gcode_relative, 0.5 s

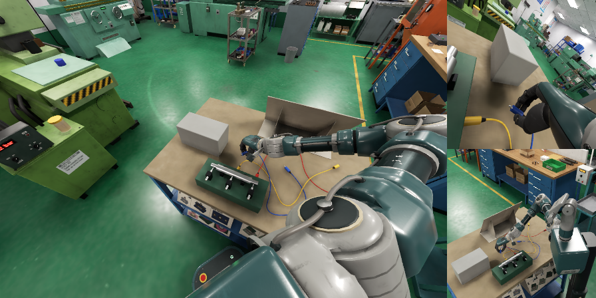R 451 -363 81, 16 1 -99, 99 3 16, 10, tips 16 34 124, 23 59 125, 7 59 125, -10 43 56, -22 41 51. Base. Head -30 52. Camera 117 -44 686, 53 -30 -79, -50 -87 0

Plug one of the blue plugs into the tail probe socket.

G91 G1 X19.0 Y40.2 Z-10.0 A0.4 B-5.8 C18.3 S0.0
